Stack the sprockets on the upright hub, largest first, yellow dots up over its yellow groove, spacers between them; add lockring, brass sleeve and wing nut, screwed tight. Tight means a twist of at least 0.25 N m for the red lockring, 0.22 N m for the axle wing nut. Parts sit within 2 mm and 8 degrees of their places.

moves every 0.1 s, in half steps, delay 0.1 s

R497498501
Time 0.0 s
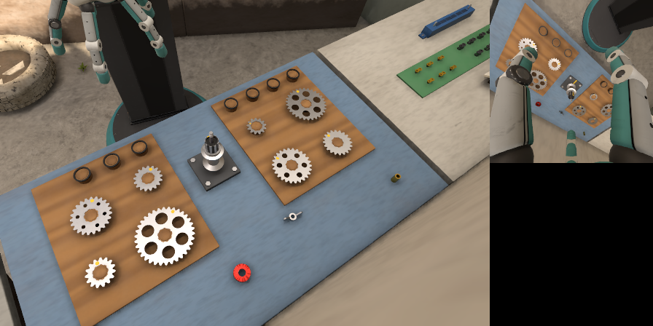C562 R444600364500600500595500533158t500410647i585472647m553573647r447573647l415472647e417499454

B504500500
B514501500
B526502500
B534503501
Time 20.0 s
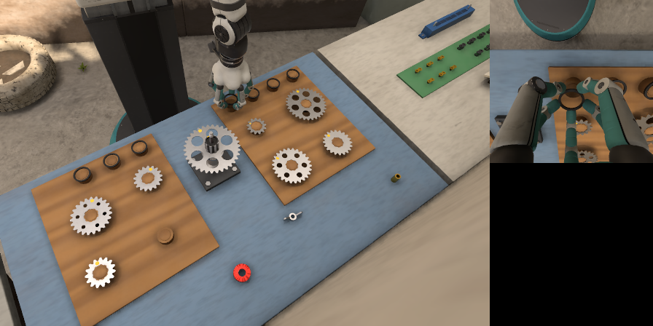C562 R495682400500600500593500464039t500472647i527491646m516522646r484522647l474491646e471524419

R482420426
R480422419
R478422418
R479422416
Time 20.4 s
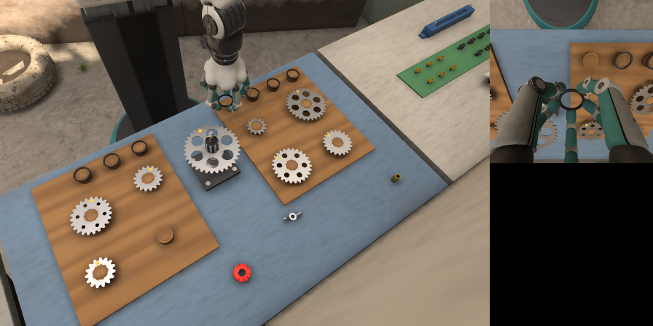C562 R492665384501600500593500464039t500472647i527491646m516522646r484522647l474491646e457514420

R479424416
R478432414
R477442409
R478470414
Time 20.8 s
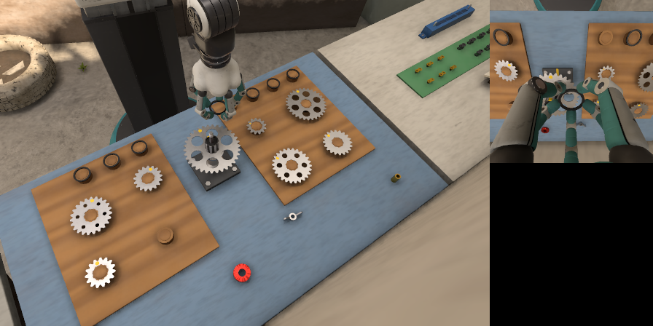C562 R488650366501600500593500464039t500472647i527491646m516522646r484522647l474491646e448510419

R481502423
R486538450
R492560476
R496556494
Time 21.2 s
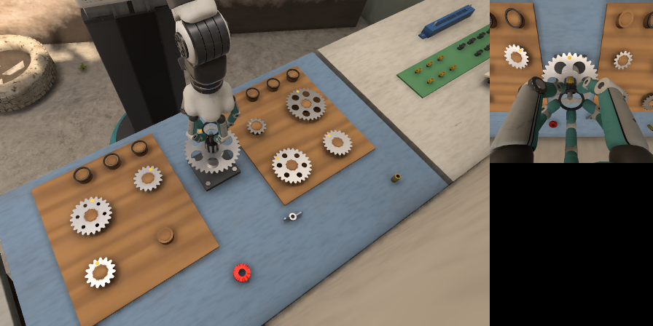C562 R484653352500600501593500464039t500472647i527491646m516522646r484522647l474491646e447515411

R497538501
R497518503
hold
hold
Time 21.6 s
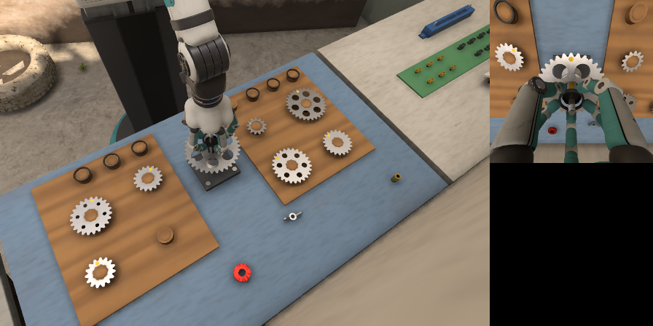C562 R484660351500600500593500464039t500472647i527491646m516522646r484522647l474491646e450519407

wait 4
R499502502
R499506502
R499506502
R497504501
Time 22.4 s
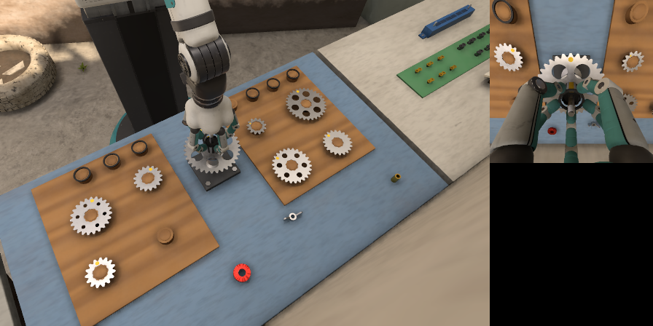C562 R485661351500600500593500464039t500472647i527491646m516522646r484522647l474491646e450520406

R497506501
R497508501
R497510501
R497512501
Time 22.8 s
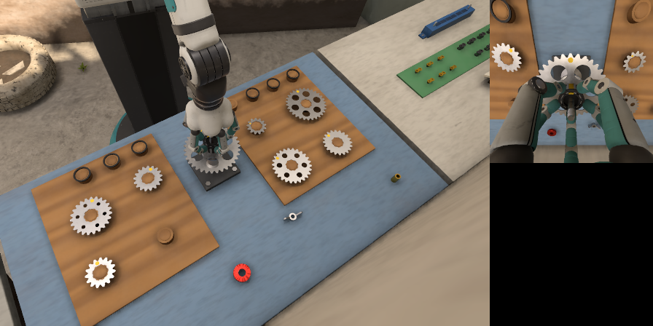C562 R485663351500600500593500464039t500472647i527491646m516522646r484522647l474491646e451520405

R497512501
R497512501t500504498i495500498m497497498r504497498l502501499
R497514501
R497516501
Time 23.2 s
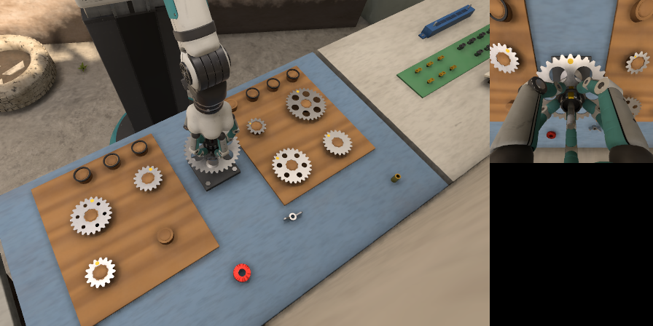C562 R485666351500600500593500464039t500472646i527491646m516522646r484522647l474491646e452522404

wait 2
R497500501
hold
Rt500503499i497501499m498498499r502497499l502500500
Rt500501500i499500500m499499500r501499500l501500500
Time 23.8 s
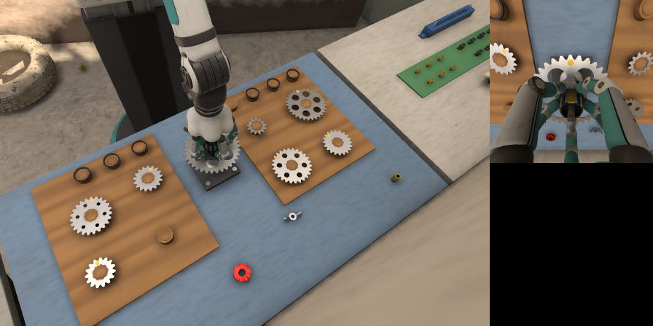C562 R485668351500600500593500464039t500472646i526491646m516522646r484522646l474491646e452523403

R497500501500498500500t500499500i501500500m500501500r500501500l499500500
hold
Rt500499500m501501500r499501500l499500500
Rt500499500i501499500m501501500r499502500l498500500
Rt500497500i503499500m502503500r498504500l496499500
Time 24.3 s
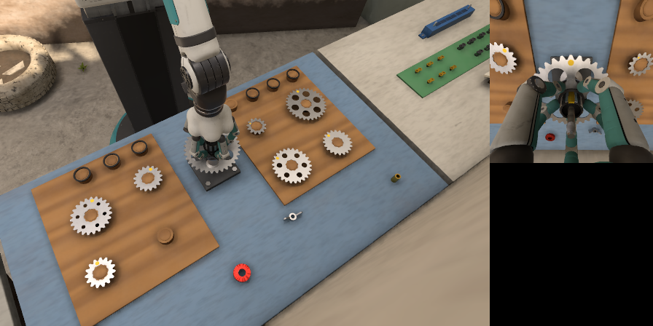C562 R485668351500600500593500465041t500471646i528491646m517523646r484523646l473491646e452523403

Rt500493500i507498500m505507500r494508500l491497500
Rm506508501r494509501l490497501
Rm506508501r494508501l490497501
Rm505506501r495505501
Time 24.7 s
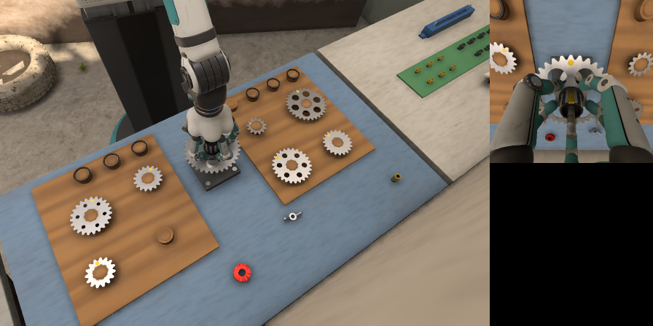C562 R485668351500600500593500465054t500465647i533489646m520528646r480529646l467489646e452523403

Rm504505501l495498501
hold
R497498501t500497500i503499500m503505501r497504501l495498501
R497488501t500493500i506498500m505507500r495507500l492497500
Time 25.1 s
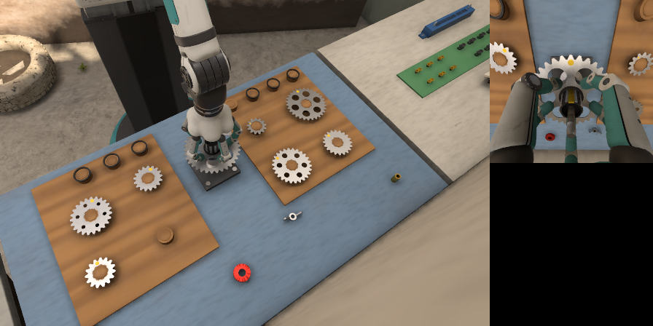C562 R485668351500600500594500465063t500463647i535488646m524533646r476533646l462488646e452523403

R497472501t500490500i509497500m507510500r495508500l489496500
R497444501t500489500i511497500m505507500r496506500
R501422504t500489500i511497500m504506500r496506500l493498500
R512418513t500489500i511497500m504505500r495507500l493498500
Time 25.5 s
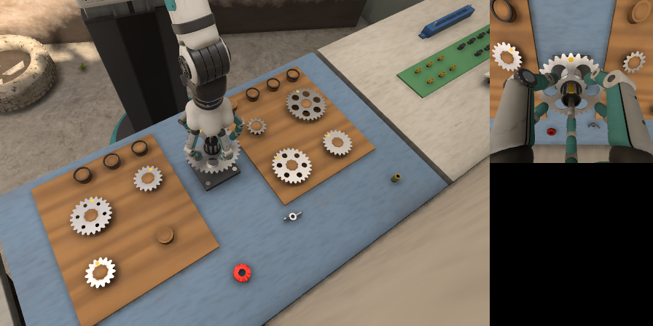C562 R485660351500600500593500465084t500452647i545485647m530542647r471541647l451484647e450520406

R529428525t500489500i511496500m505507500r494508500l492497500
R551452541t500489500i511496500m506508500r494509500l490497500
R572474555t500489500i512496500m507509500r493509500l489497500
R582494563t500489500i512496500m507510500r493509500l489497500
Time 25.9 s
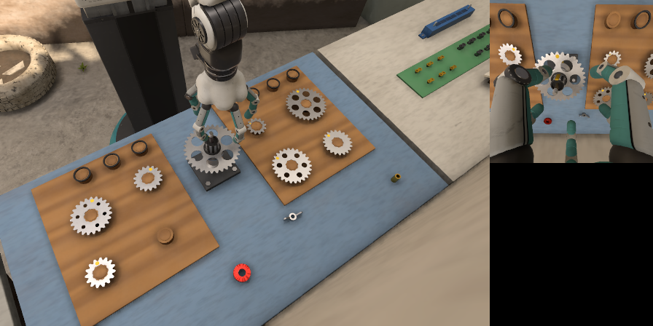C562 R493647358500600500594500465107t500438647i558481647m536550647r464550647l441481647e449513415

R583506565t500489500i511496500m507510500r493509500l489496500
R581522565t500489500i511497500m507509500r493509500l489496500
R579532564501502498500t500488500i511497500m507509500r493510500l489496500
R575540563t500489500i511497500m507509500r493510500l489497500
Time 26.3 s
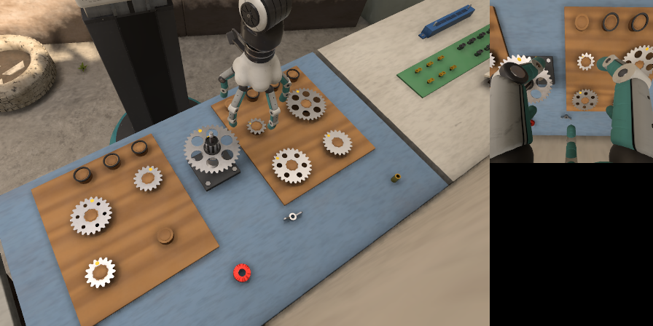C562 R511650371500600500593500464136t500424647i572477647m545561647r455561647l428476647e457514420

R576544561501502498500t500492500i511496499m506509499r494509499l489497499
R575548558501502498500t500492500i508497500m505507500r495507500l492497500
R575548558501502498500t500495500
R574548560501502498500m501501500r499501500
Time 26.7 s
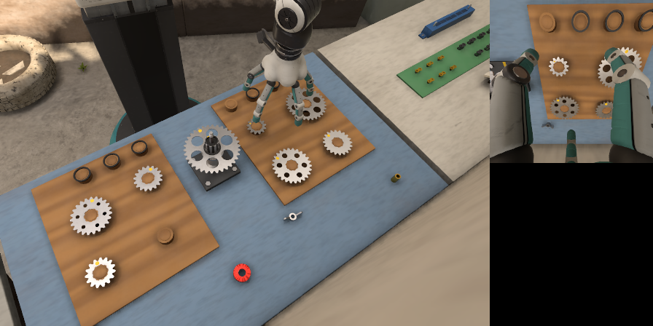C562 R528660384499600500593500463158t500411647i585472646m553573647r447573647l415472646e469521422

R574548560
R574548560501502498500
R572550560
R562552552
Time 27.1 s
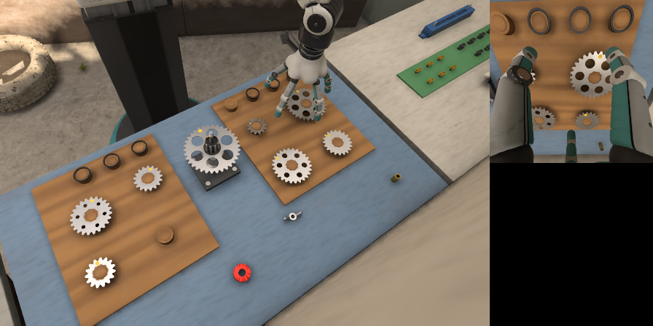C562 R544671397500600500592500461158t500410647i586472647m553572647r447572647l414472647e481531426

R551552541
R529544525
R512530513
R501514503
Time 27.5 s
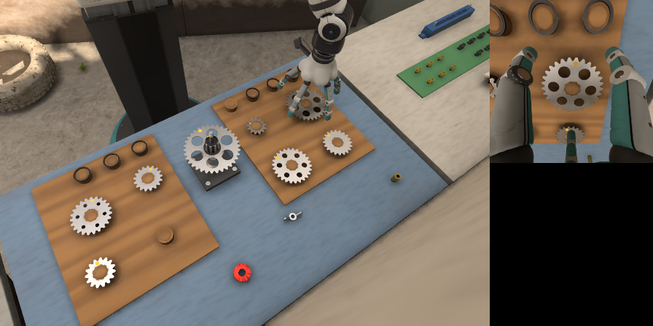C562 R554682404500600500592500461158t500410647i586472647m553572647r447572647l414472647e491541429

hold
R497498501
hold
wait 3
R497506501t500504500i497501500m498497500r502497500l504501500
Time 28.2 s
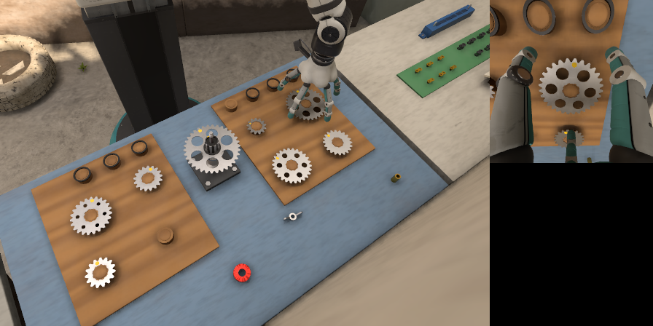C562 R554683405500600500592500461158t500410647i586472647m553572647r447572647l414472647e491543429

R497516501500502500500t500507500i493502500m496494500r504495500l507503500
R499520502t500510500i491503500m494492500r506493500l509503500
R500520500t500510499i490503499m494492499r506492499l509503499
R497522501t500508499i491503499m494492499r506491499l509503499
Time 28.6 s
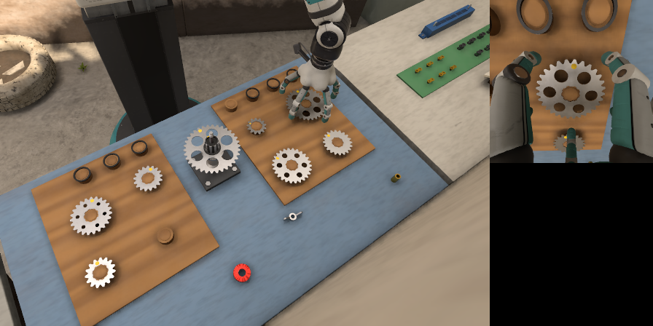C562 R555686405500600500592500460146t500419647i577475647m548565647r452566647l423475647e492545428

R497520501t500506500i491503500m494492500r506491500l509503500
R497512501t500506500i496501500m497496500r503496500l504501500
Rt500506500i495502500m497496500r503496500l504502500
Rt500506500l504501500
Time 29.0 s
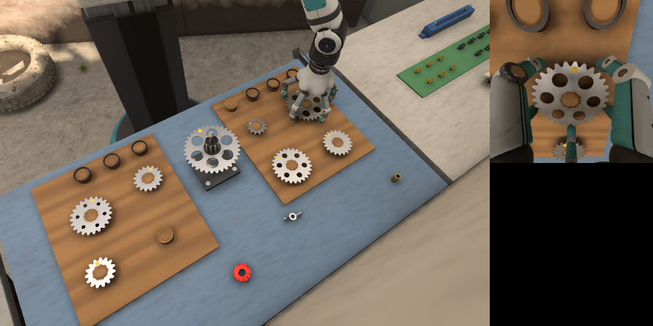C562 R554690405500600500592500460126t500428647i568478647m542557646r458557646l432478647e494548428

Rt500501500i496501500
Rt500497500i499500500m499498500l501500500
Rt500501501i494502501m496494501r505494501l506502501
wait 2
Rt500502500i494502500r503495500l506502500
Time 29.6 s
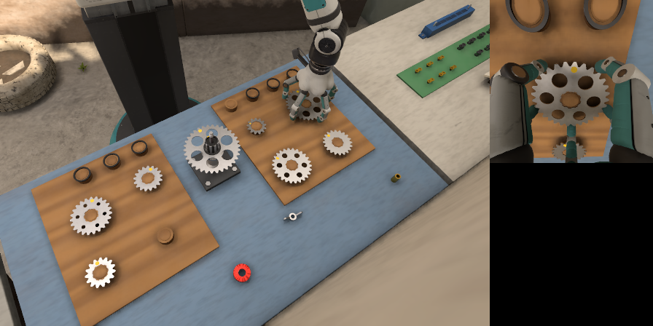C562 R554690405500600500592500460119t500430647i566479647m539553647r461554647l434478647e494548428

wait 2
R497484501
R496470501
R484454490
R466442477l505503500
R446436462
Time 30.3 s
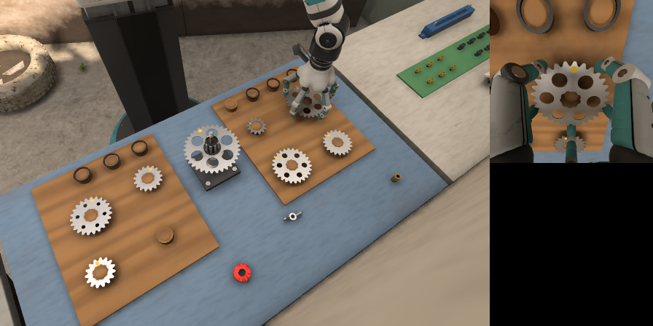C562 R553685404500600500592500461119t500430647i566479647m539553647r461554647l434478647e492544428

R431440450500498500500
R422442445
R422444445499496502500
R422444445499494502500
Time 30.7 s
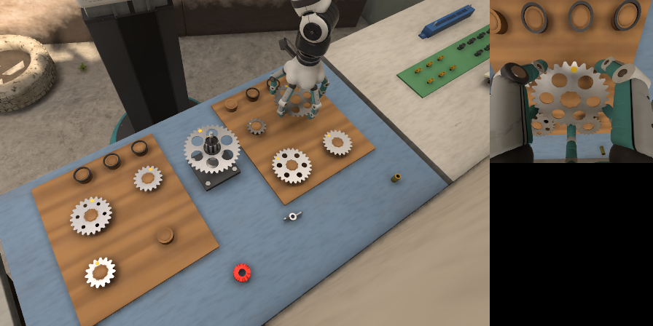C562 R540673394501600500592499461119t500430647i566479647m539553647r461554647l434478647e481532424

R423444443499494502500
R423444443499494502500l506503501
R422446445499494502500
R422446445500494500500i494501501
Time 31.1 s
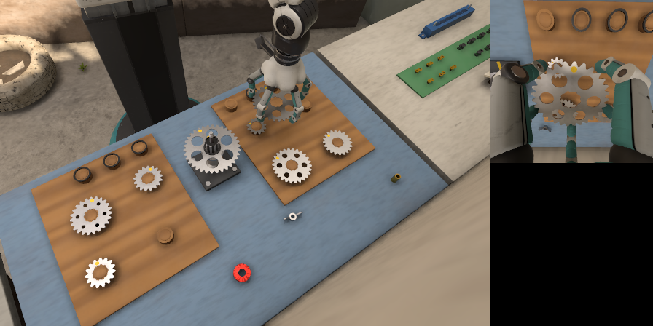C562 R524661381500600500594500465119t500430647i566479647m539553647r461554647l434478647e469522421

R423446443500494500500
R419450442499494502500
R417458441499494502500
R416472438i494502500
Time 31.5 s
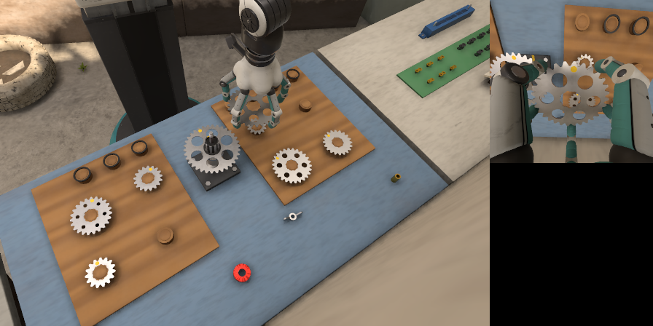C562 R508650369500600500595500470119t500430647i566478647m539553647r461554647l434478647e457515419

R415486436500496500500l506502500
R421504442
R434520451499498502500
R459544471
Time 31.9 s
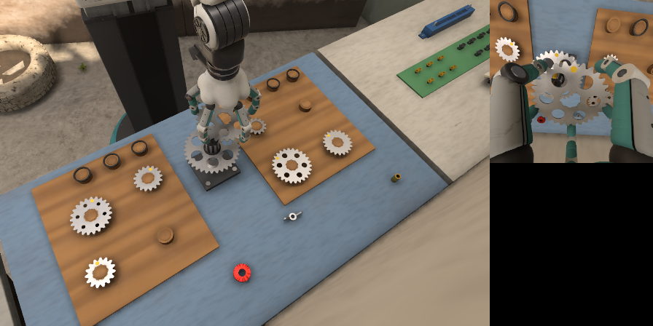C562 R490648355501600501596499473119t500430647i566478647m539553647r461554647l434478647e448513414

R479560488
R492552499
R497534501
R497514501
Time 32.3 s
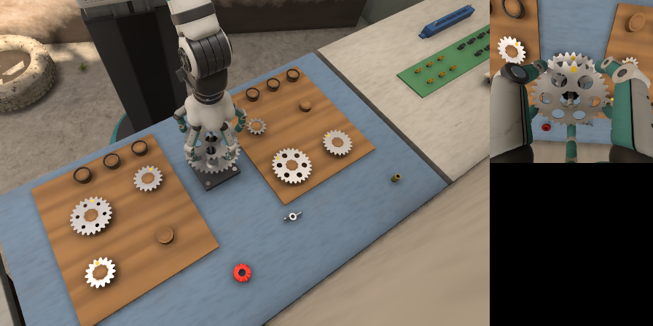C562 R485658351500600501596500473119t500430647i566478647m539553647r461554647l434478647e450518407

hold
hold
hold
R499498502
hold
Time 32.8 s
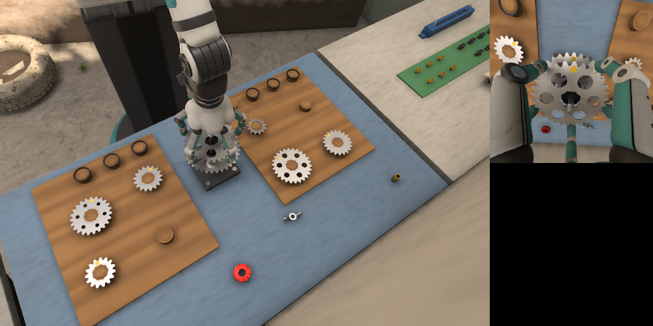C562 R485661351500600500596500473119t500430647i566478647m539553647r461554647l434478647e450519406

hold
hold
R497500501
R497504501501502498500
R497504501
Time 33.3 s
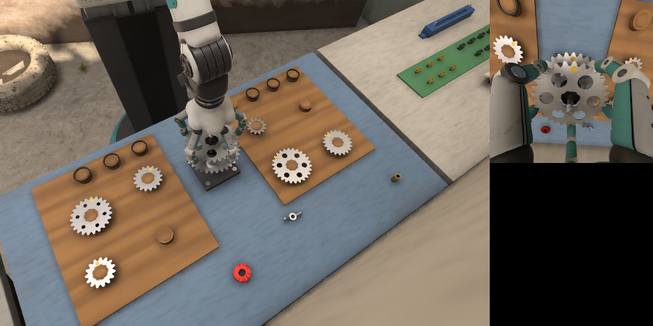C562 R485661351500600500596500473119t500430647i566478647m539553647r461554647l434478647e450520406

R496502501m497497500r502495500l506503501
R495500502
R496500505
R495498502
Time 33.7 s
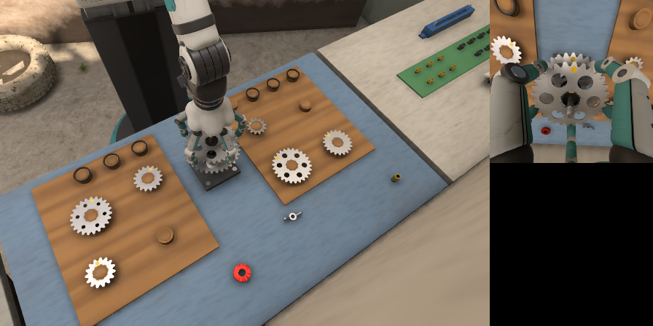C562 R485662351500600501596500472119t500430647i566479647m539553647r460554647l434478647e450520406

R496498499
R499498497
hold
R501498503
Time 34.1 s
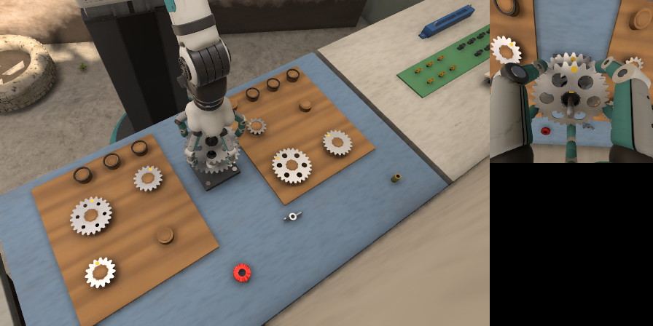C562 R485662351500600501596500472119t500430647i566479647m539553647r461554646l434478647e450520405

R501498504
R497498503
R494498504
R495498502
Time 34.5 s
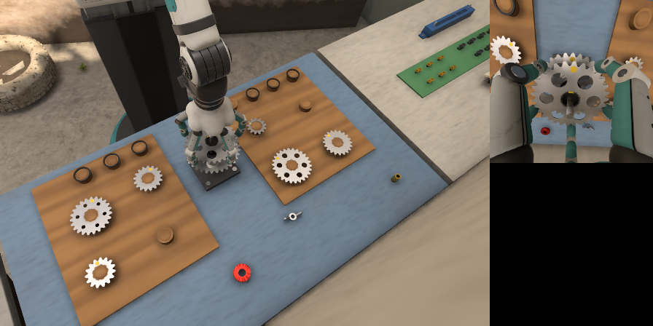C562 R485662351500600501596500472119t500430647i566478647m539553647r460554646l434478647e451520406

R496498499
hold
R497498501
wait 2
R497500501
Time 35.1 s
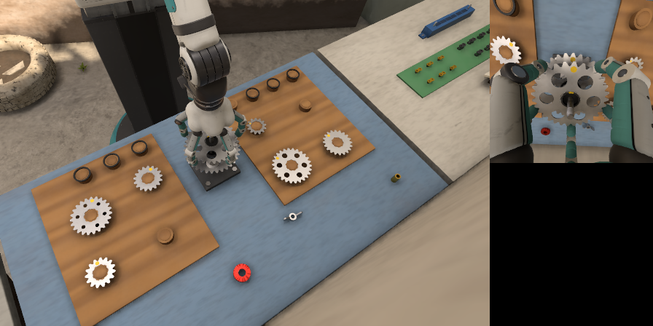C562 R485662351500600501596500472119t500430647i566479647m539553647r460554646l434478647e451520405

R497502501m498496500
R497508501
R497512501
R497514501
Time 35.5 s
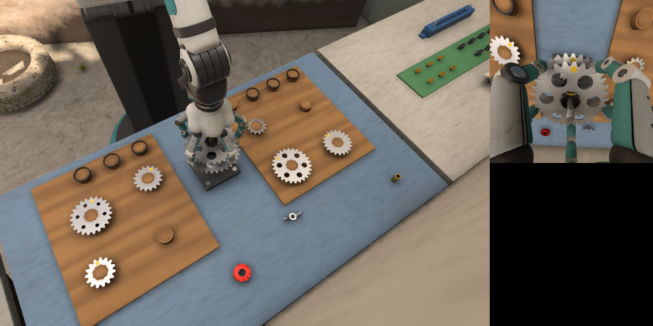C562 R485664351500600501596500472119t500430647i566479647m539553647r460554646l434478647e451521405

R497514501
R497514501
R497510501
R497504501r503495501
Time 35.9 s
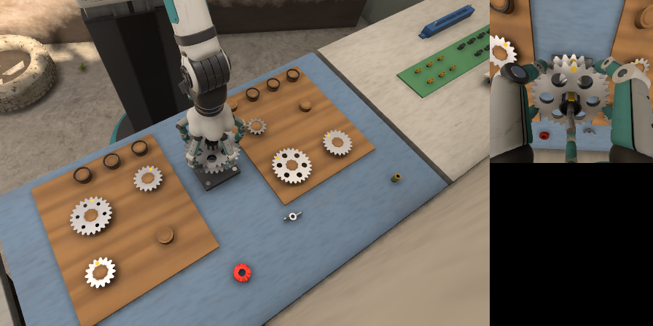C562 R485667351500600501596500472119t500430647i566479647m539553647r460554646l434478647e452523403

hold
Rm497497500
hold
Ri495501500m498498500r502496500l505502500
R497498501500498500500t500501500i498500500m500499500r501499500l502501500
Rt500499500i501500500m501500500r500501500l499500500
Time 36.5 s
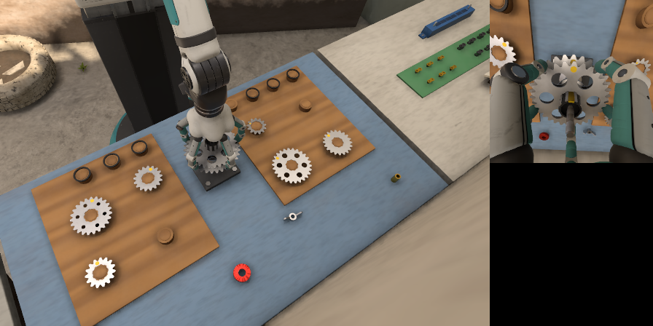C562 R485668351500600501596500472119t500430647i566479647m539553647r460554647l434478647e452523403

R497498501500498500500m501500500r500501500
Rt500499500i501500500m501501500r499501500l499500500
Rt500498500l499500500
Rt500496500i503499500m502503500r498502500l497499500
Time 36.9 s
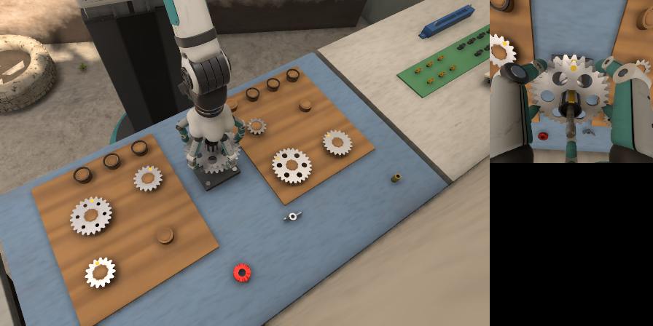C562 R485668351500600501596500474122t500429647i567478647m540554647r460556647l433478647e452523403

Rt500494500i506498500m505507500r495506500l493498500
Rt500496500i505498500m504507500l494498500
Rl497499500
hold
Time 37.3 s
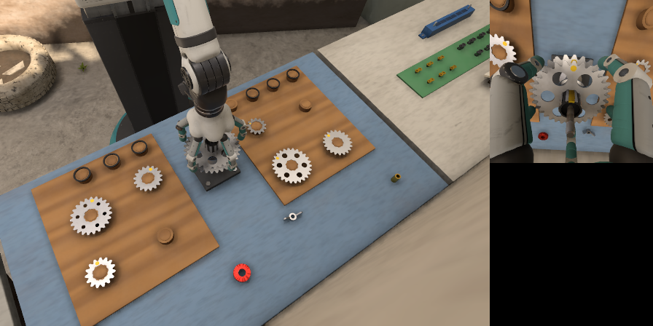C562 R485668351500600501596500474136t500423647i572477647m545561647r455561647l427476647e452523403

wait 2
R497486501t500504500i498501500m499499500r501499500
R497472501t500507500i495502500m497496500r503497500l503501500
R497448501t500510500i492503500m495494500r505494500l507502500
R495430502t500510500i490503500m494492500r506492500l509503500
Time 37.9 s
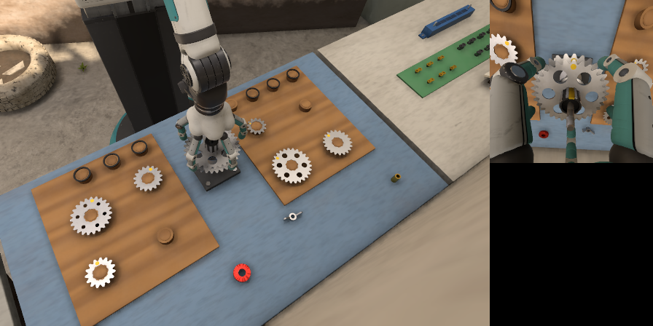C562 R485665351500600500596500474132t500427647i571477647m544560647r456560647l427476647e451522404

R483420505i490503500m493491500r507491500l510503500
R465428509t500505500i489503500m493491500r507491500l510503500
R438448514500502500500t500504500i489504500m493491500r507491500l510503500
R415472519t500505500i489504500m493491500r507491500l510504500
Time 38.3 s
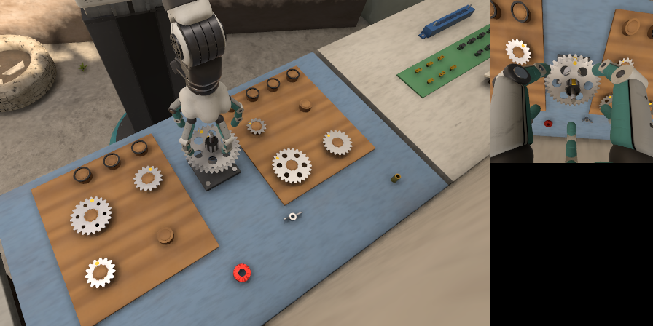C562 R482650352501600500596500474109t500437647i559481647m536550647r464550647l438480647e445513412

R403496521499504502500t500506500i489504500m493490500r507490500l510504500
R401516522499506502500t500507500i495501500m497496500r503496500l511504500
R405538522500506500500t500508500i495501500m497496500r503496500l505501500
R410552519500506500500t500509500i497501500m498497500r502497500l505501500
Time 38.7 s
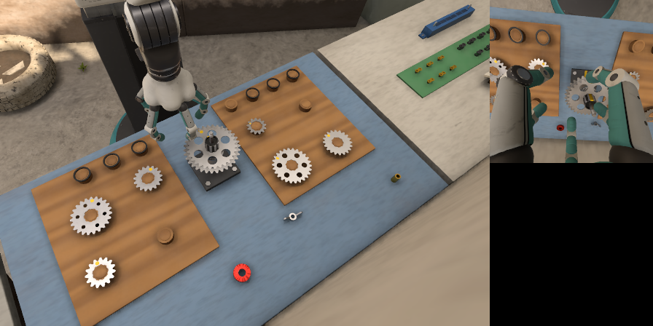C562 R463649356500600500596500471087t500444647i547485647m529540647r471540647l450484647e436508416

R417562517499506502500t500505500l504501500
R421568519499506502500t500505500
R426574518500506500500t500506498i491503498m495492498r506492498l509503498
R433576516500504500500t500502500i499500500m500500499r500499500l501501500
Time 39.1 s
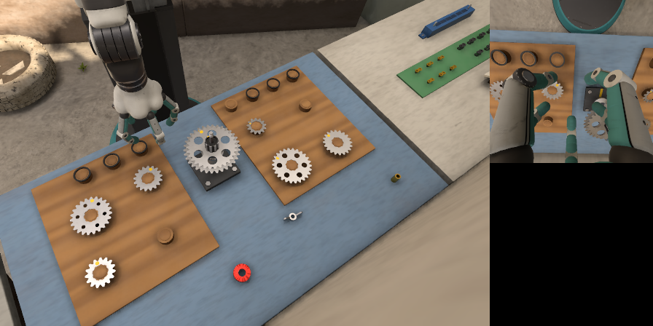C562 R445662359500600500594500467078t500452647i544486647m527537647r473538647l456485647e431511410

R446574515m501501500r499501500l499500500
R461570509499502502500i504499501
R476552507
R490532503
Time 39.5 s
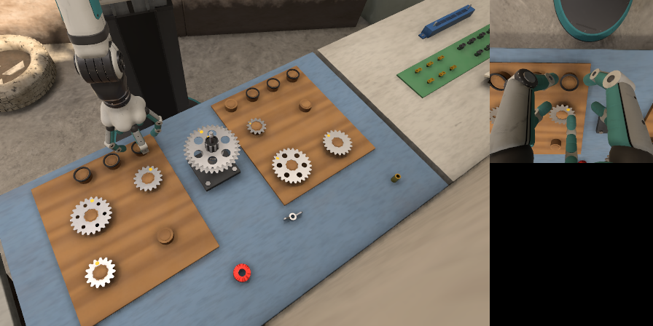C562 R433678362500600500593500464075t500454647i543486647m526536646r474537647l457486647e428520397

R497514503
hold
hold
hold
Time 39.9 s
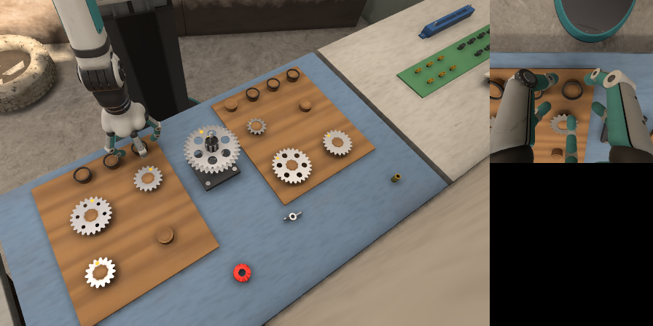C562 R432682362500600500593500464076t500454647i543486647m527537646r473537647l457486647e428523394

hold
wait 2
R502518501t500505500i496501500m498498500r502497500l504501500
R504534501t500508500i493502500m496495500r504494500l507502500
R501536503t500510500i490503500m494492500r506492500l510503500
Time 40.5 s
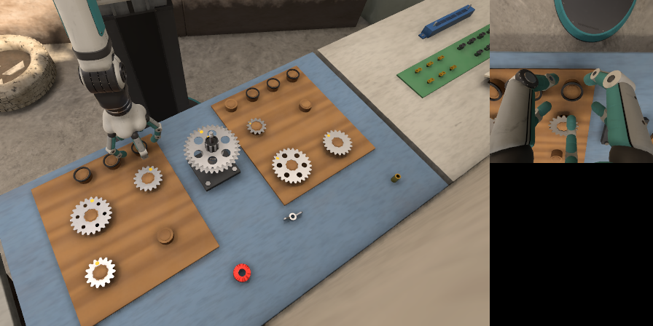C562 R433685362500600500593500464072t500456647i542487647m526536646r474536647l458486647e428524393

R499526502t500511500i489503500m493491500r507491500l511504500
R499514504t500511500i489504500m493490500r507491500l511504500
Rt500506500i495502500m497496500r503496500l505502500
Rt500504500i495502500m497496500r503496500l505501500
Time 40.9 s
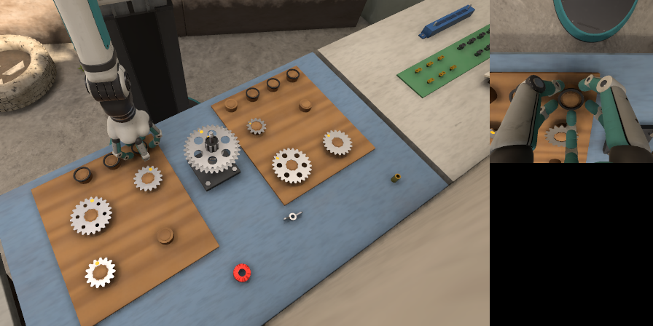C562 R433690362500600500593500464046t500470647i530490647m518526647r481526647l470491647e429529389

Rt500504499i496501499m498497499r502497499l504501499
Rt500505498i494502498m497496498r503495498l506502498
Rt500501500i499500500m499499500r500499500l501500500
Rr501498500
Ri499500500m500499501
hold
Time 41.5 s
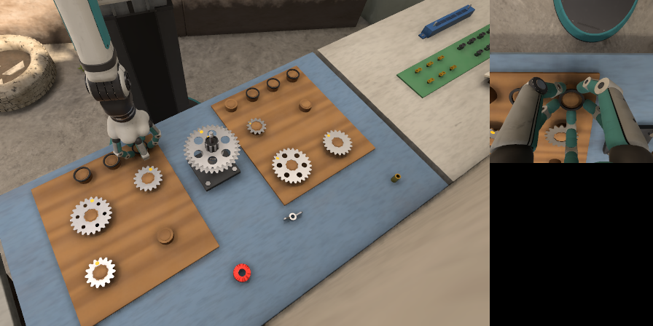C562 R433690362500600500593500464041t500472647i527491647m517523647r483523647l473491647e429529389

Rm499498500r502498500l501501499
Rt500501499
Ri498500499r502497499
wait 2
R497486501i498501499
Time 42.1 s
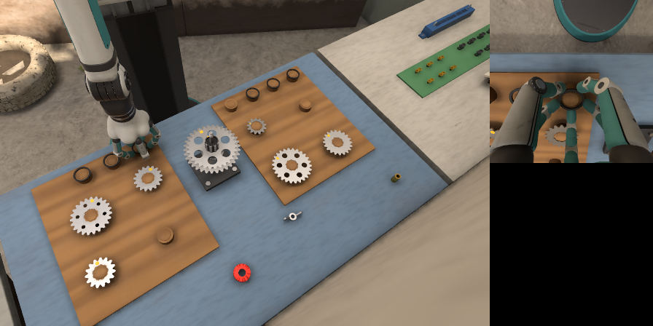C562 R433690362500600500593500464040t500472647i527491647m517523647r483523647l473491647e429529389

R500470500i497501499l502501500
R518446496t500502499m498498499r502497499
R539428492
R560420487
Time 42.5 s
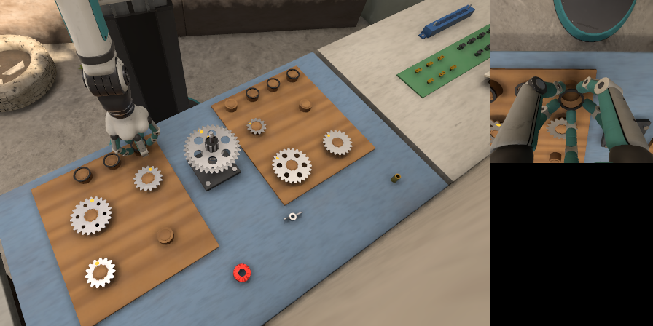C562 R434684362500600500593500464040t500472647i527491647m517522647r483523647l473491647e429524393

R573422486
R581422482
R581422482i497502499r502497498
R581422482l502502499
